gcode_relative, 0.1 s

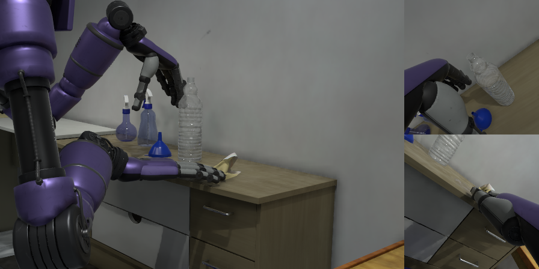R 571 -220 658, 41 -9 -91, 89 -17 42, 52, tips 97 182 130, 47 251 169, 8 268 178, -31 254 170, -70 215 149. L 759 84 952, 0 0 -100, -100 0 0, 168, tips 26 18 216, 37 -182 218, 7 -183 219, -22 -184 213, -49 -181 180. Camera -409 -1448 1123, 66 74 -14, 75 -66 2

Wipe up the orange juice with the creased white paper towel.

T1 G91 G1 X1.7 Y-12.8 Z-0.6 A0.0 B0.0 C0.0 S50.2
